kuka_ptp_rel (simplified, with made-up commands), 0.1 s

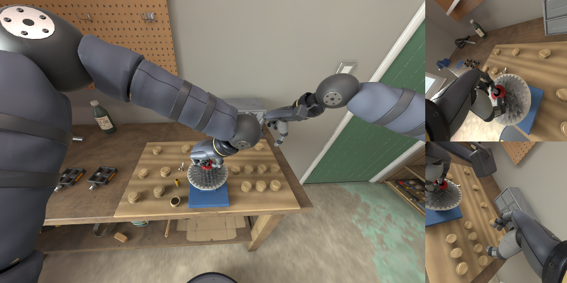R joints 109 58 -95 111 94 -60 15, 519 -181 227, 0 0 -100, 76 65 0, 47, tips 15 15 124, 24 78 125, 7 78 125, -10 41 66, -21 39 59. L joints 125 3 -116 107 102 -93 151, 436 27 171, 0 0 -100, -52 -85 0, 11, tips 21 -28 108, 19 -62 106, 6 -45 63, -10 -43 56, -22 -42 51. Torso joints 703. Base. Camera 130 1 543, 76 3 -65, 3 -100 0

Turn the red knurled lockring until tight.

R: PTP_REL {A1 -0.08, A2 0.14, A3 -0.04, A4 0.14, A5 -0.10, A6 0.12, A7 0.00}
R: GRIP(47.2)
L: PTP_REL {A1 0.72, A2 2.89, A3 -0.38, A4 4.39, A5 -6.00, A6 4.71, A7 -7.53}
L: GRIP(0.4)
L: SET_index({index_x 0.0, index_y -0.4, index_z -1.3})
SET_torso({t1 1.0})
